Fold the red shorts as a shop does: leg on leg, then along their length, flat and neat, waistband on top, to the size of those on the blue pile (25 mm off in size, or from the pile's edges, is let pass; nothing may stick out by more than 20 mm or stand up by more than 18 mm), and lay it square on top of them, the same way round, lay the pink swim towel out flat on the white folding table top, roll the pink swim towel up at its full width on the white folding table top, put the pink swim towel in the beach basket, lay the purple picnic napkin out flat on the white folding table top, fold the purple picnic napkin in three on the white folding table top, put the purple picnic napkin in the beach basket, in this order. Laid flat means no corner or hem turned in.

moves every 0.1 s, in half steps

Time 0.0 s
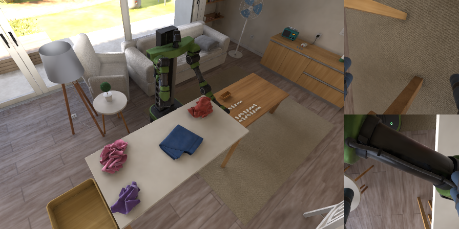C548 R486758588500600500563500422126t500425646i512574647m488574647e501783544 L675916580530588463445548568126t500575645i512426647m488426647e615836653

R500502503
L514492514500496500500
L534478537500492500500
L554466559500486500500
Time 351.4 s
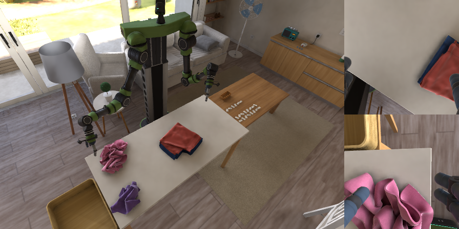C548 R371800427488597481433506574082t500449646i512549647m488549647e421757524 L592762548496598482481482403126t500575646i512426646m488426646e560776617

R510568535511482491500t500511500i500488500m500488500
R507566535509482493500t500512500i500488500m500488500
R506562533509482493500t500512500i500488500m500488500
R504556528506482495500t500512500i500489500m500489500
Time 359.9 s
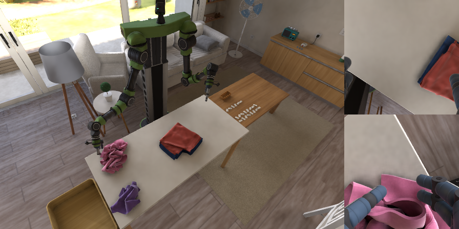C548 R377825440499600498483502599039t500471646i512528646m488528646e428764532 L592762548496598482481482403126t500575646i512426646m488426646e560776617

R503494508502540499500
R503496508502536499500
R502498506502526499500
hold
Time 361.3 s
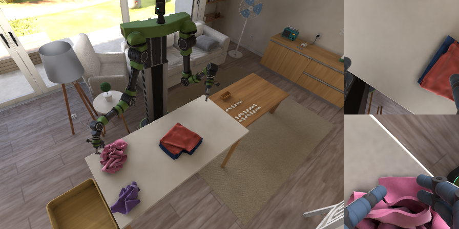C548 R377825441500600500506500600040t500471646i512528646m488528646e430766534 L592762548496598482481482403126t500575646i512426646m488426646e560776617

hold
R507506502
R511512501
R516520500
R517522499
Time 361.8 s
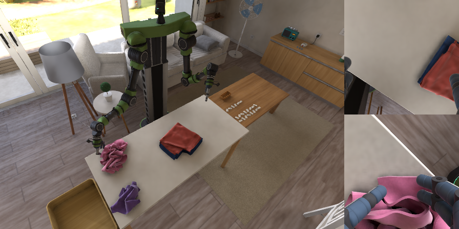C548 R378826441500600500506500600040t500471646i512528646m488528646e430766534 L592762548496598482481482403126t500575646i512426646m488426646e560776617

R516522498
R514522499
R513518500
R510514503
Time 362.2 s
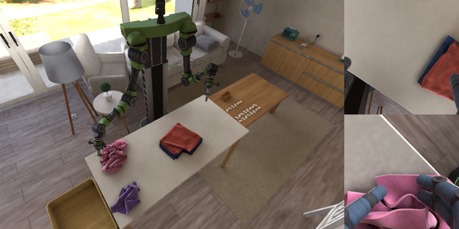C548 R380830440500600500506500600040t500471646i512528646m488528646e431766534 L592762548496598482481482403126t500575646i512426646m488426646e560776617

R510512503
R507512502
R507512502
R507510502
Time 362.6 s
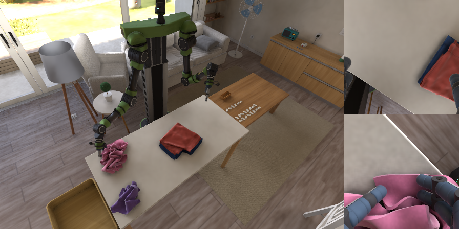C548 R381832440500600500506500600040t500471646i512528646m488528646e431766534 L592762548496598482481482403126t500575646i512426646m488426646e560776617

hold
hold
R505506503
Ri500500501
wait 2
Rt500505500i500495500m500496500
hold
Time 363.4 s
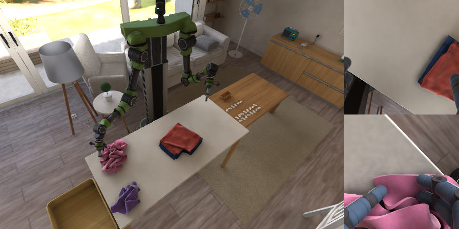C548 R381832440500600500506500600039t500472646i512528647m488528646e431766534 L592762548496598482481482403126t500575646i512426646m488426646e560776617

Rt500505500i500495500m500496500
Rt500505500i500495500m500496500
Rt500505500i500495500m500496500
Rt500505500i500495500
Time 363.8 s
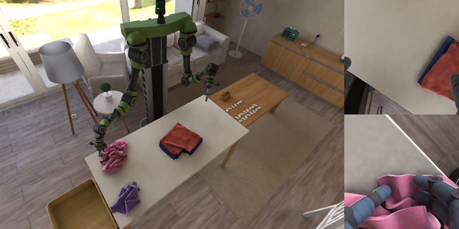C548 R381832440500600500506500600028t500478646i512523646m488523646e431766534 L592762548496598482481482403126t500575646i512426646m488426646e560776617

Rt500505500i500495500m500496500
Rt500505500i500496500m500496500
Rt500505500i500496500
Rt500505500i500496500m500496500
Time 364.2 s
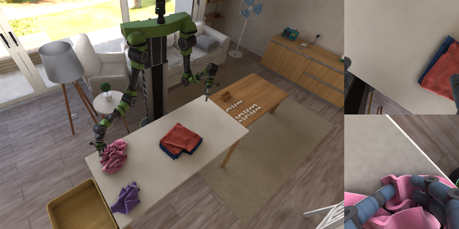C548 R381832440500600500506500600019t500483645i512518646m488520646e431766534 L592762548496598482481482403126t500575646i512426646m488426646e560776617

Rt500505500i500496500
Rt500505500i500496501m500496501
Rt500505500i500496501m500496501
Rt500505500i500496500m500496500
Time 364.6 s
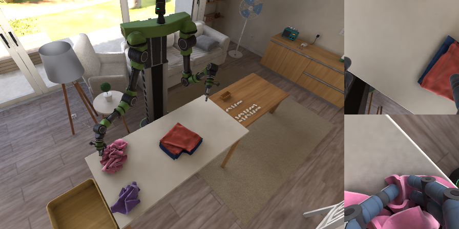C548 R381832440500600499506501600010t500488646i512515647m488517647e431766534 L592762548496598482481482403126t500575646i512426646m488426646e560776617

Rt500505500i500494500m500495500
Rt500506500i500494500m500494500
Rt500504500i500494500
Rt500501499i500494499m500494499
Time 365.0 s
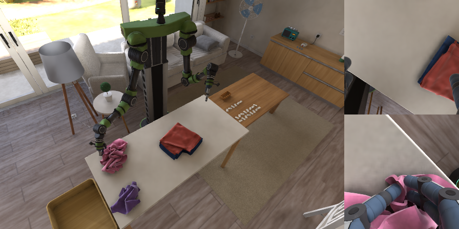C548 R381832440500600499506501600004t500491647i512511647m488513647e431766534 L592762548496598482481482403126t500575646i512426646m488426646e560776617

Ri500493499m500493499
Ri500493499
Ri500493499m500494499
Ri500499499m500494499
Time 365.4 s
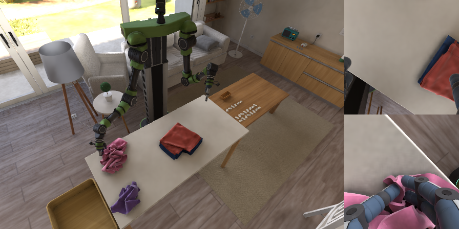C548 R381832440500600499506501600003t500489646i512508648m488510647e431766534 L592762548496598482481482403126t500575646i512426646m488426646e560776617

Rm500494499
Rm500494499
Rt500504499i500496499m500497499
Rt500509496i500492497m500493497
R504504505t500515493i500488495m500489494
R505496503t500517492i500487494m500487494
R505486503
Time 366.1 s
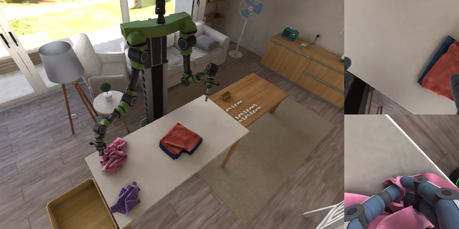C548 R381832440500600500506500600000t500491645i512506646m488507646e431766534 L592762548496598482481482403126t500575646i512426646m488426646e560776617

R504476505
R502470503
R502468503
R502468503
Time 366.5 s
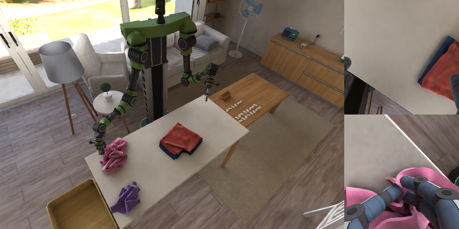C548 R381828440500600499506500600000t500491645i512506646m488507646e432767534 L592762548496598482481482403126t500575646i512426646m488426646e560776617

R501470502
R504466502500498500500
R510452500498492504500
R517436499497484505500
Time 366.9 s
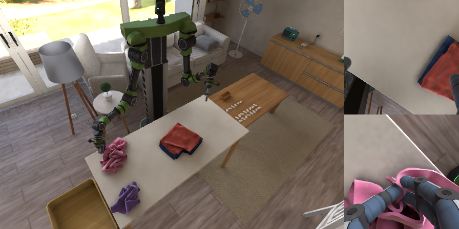C548 R382822440499600499503501600000t500491645i512506646m488507646e432767534 L592762548496598482481482403126t500575646i512426646m488426646e560776617

R523426497495480507500
R523422497493478508500
R525424496493478508500
R523424497493478508500
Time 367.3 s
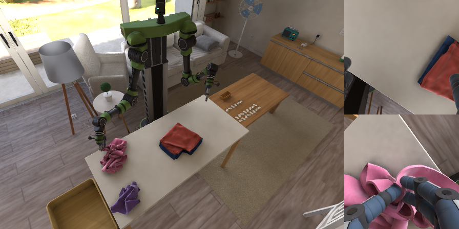C548 R385809439495600495491504600000t500491645i512506646m488506646e434767535 L592762548496598482481482403126t500575646i512426646m488426646e560776617

R523424497495478507500
R523422500495476507500
R524422499495476507500
R524422499493476508500
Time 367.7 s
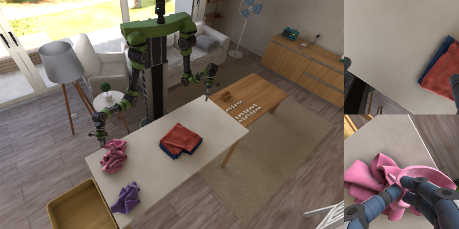C548 R389797438492599491478507597000t500491645i512506646m488506646e434767535 L592762548496598482481482403126t500575646i512426646m488426646e560776617

R524424499493478508500
R524424499492478506500
R524420499491478505500
R524416499488476504500
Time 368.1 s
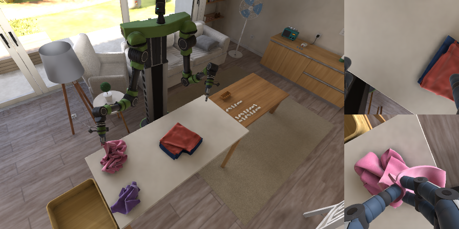C548 R392784437490598486466510594000t500491645i512506646m488506646e434767533 L592762548496598482481482403126t500575646i512426646m488426646e560776617

R523414500487476503500
R523414500486476501500
R523414500486476501500
R524414499486476501500
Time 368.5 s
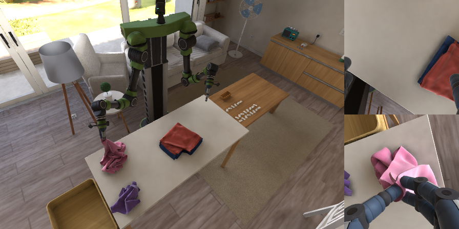C548 R396770436491597476454517587000t500491645i512506646m488506646e433765531 L592762548496598482481482403126t500575646i512426646m488426646e560776617

R523414497486478501500
R523414497486478501500
R522412498486476501500
R521420501486478501500
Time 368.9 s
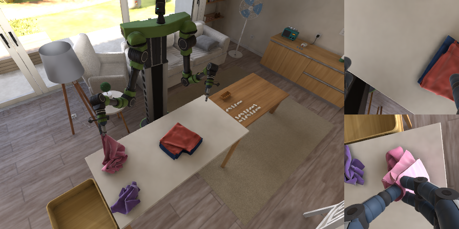C548 R399756435494594468443523579000t500491645i512506646m488506646e430763528 L592762548496598482481482403126t500575646i512426646m488426646e560776617

R515446503490484500500
R510472503
hold
hold
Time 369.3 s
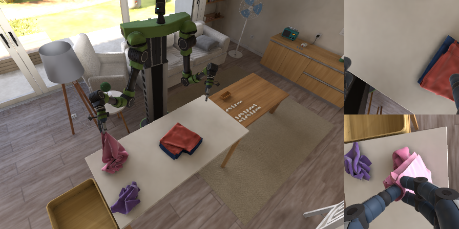C548 R400751435495593464439526575000t500491645i512506646m488506646e428761526 L592762548496598482481482403126t500575646i512426646m488426646e560776617

R502498503
hold
hold
hold
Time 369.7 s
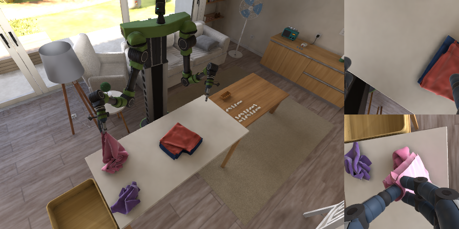C548 R400751435496593464439526575000t500491645i512506646m488506646e428761526 L592762548496598482481482403126t500575646i512426646m488426646e560776617

hold
hold
R502494503e483482491 L502498503e497494490
R502484503e483472491 L502486503e497482490
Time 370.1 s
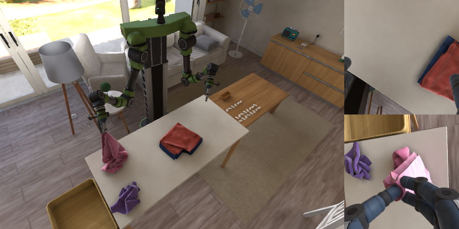C548 R400751435496593464439526575000t500491645i512506646m488506646e428761526 L592762548496598482481482403126t500575646i512426646m488426646e560776617

R502468503e483458491 L502472503e497468490
R502454503e483444491 L504458505e499456488
R502440503e480434488 L504446505e502448486
R502432503e479428483 L505436503e505442481
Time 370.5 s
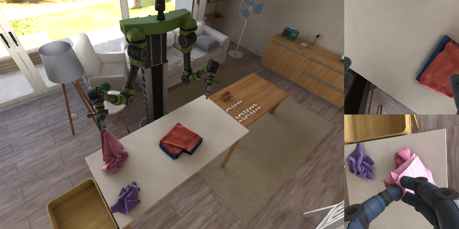C548 R400743435496593464439526575000t500491645i512506646m488506646e428755526 L592754548496598482481482403126t500575646i512426646m488426646e560770617

R502434503e479428486 L504438502e504442482
R502438503e481430489 L504442502e500442484
R502442503e483432491 L502446503e496442488
R502442503e483432491 L502446503e496442488
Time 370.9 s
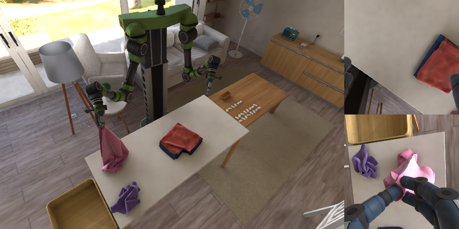C548 R400733435496593464439526575000t500491645i512506646m488506646e428746525 L592744548496598482481482403126t500575646i512426646m488426646e561761616

R502442503e483432491 L504446505e496442488
R502442503e481432489 L504446505e497442487
R502444503e483432491 L505448503e496444488
R502444503e483432491 L504448502e494444489
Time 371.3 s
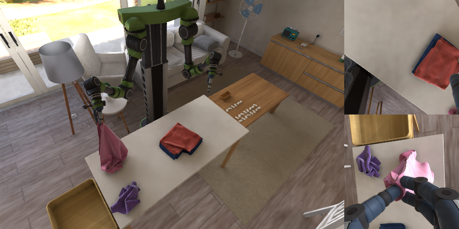C548 R400725435496593464439526575000t500491645i512506646m488506646e428736525 L592736548496598482481482403126t500575646i512426646m488426646e561751616

R504442505e483430491 L504446502e496442488
R504440505e481430489 L502444503e496442488
R504440505e481430489 L504446505e496442488
R502444503e481430489 L504448505e494444489
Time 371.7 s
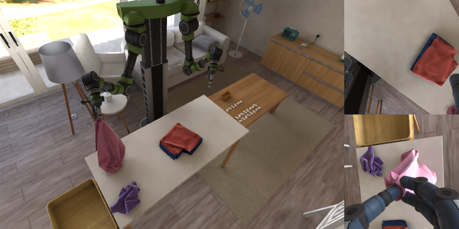C548 R400715435496593464439526575000t500491645i512506646m488506646e428727525 L592726548496598482481482403126t500575646i512426646m488426646e561742616

R502444503e481432489 L504450505e494444489
R502448503e481432489 L502450503e494444489
R502454503e482434494 L504456502e489446496
R502464503e483444495 L505468503e488454497
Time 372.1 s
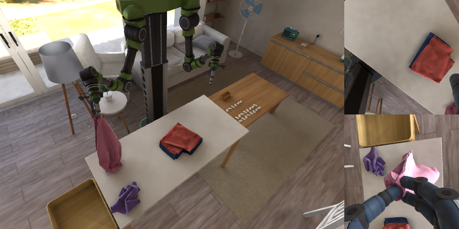C548 R400707435496593464439526575000t500491645i512506646m488506646e428719525 L592718548496598482481482403126t500575646i512426646m488426646e561733617

L505484503
hold
hold
R504496502
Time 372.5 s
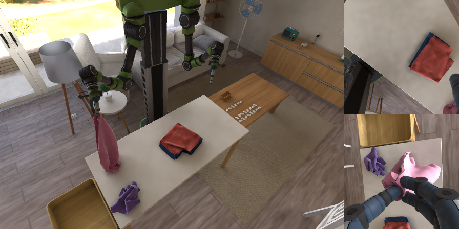C548 R400705435496593464439526575000t500491645i512506646m488506646e429716526 L592716548496598482481482403126t500575646i512426646m488426646e560730617

hold
hold
hold
hold
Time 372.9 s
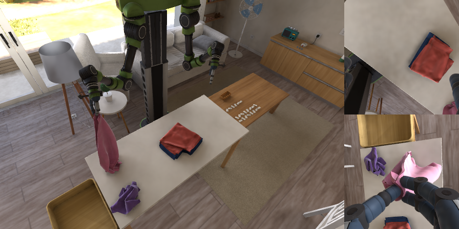C548 R400705435496593464439526575000t500491645i512506646m488506646e429715526 L592716548496598482481482403126t500575646i512426646m488426646e560730617

hold
hold
hold
hold
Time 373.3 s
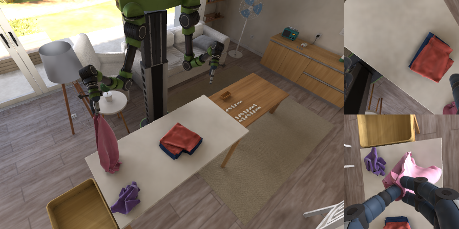C548 R400705435496593464439526575000t500491645i512506646m488506646e429715526 L592716548496598482481482403126t500575646i512426646m488426646e560730617

hold
hold
hold
hold
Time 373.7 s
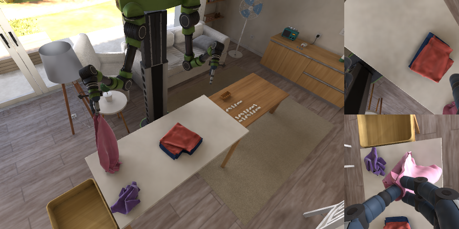C548 R400705435496593464439526575000t500491645i512506646m488506646e429715526 L592716548496598482481482403126t500575646i512426646m488426646e560730617

hold
hold
hold
hold
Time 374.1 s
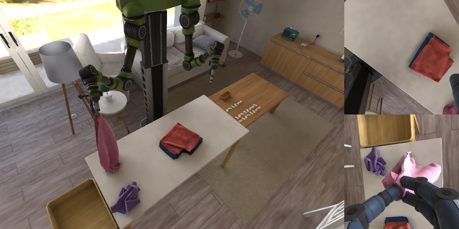C548 R400705435496593464439526575000t500491645i512506646m488506646e429715526 L592716548496598482481482403126t500575646i512426646m488426646e560730617

hold
hold
hold
hold
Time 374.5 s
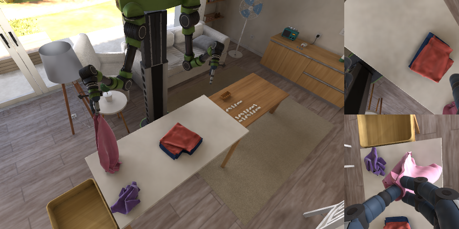C548 R400705435496593464439526575000t500491645i512506646m488506646e429715526 L592716548496598482481482403126t500575646i512426646m488426646e560730617

hold
hold
hold
hold
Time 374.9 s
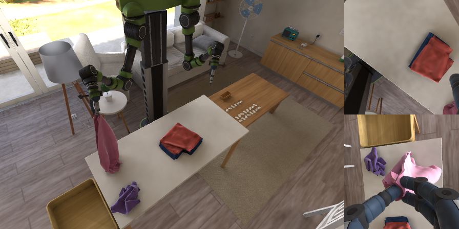C548 R400705435496593464439526575000t500491645i512506646m488506646e429715526 L592716548496598482481482403126t500575646i512426646m488426646e560730617

hold
R512476506499494496500 L488506484491512502500
R523454507497488492500 L473510463481524502500
R529436508496482488500 L458512447474534503500
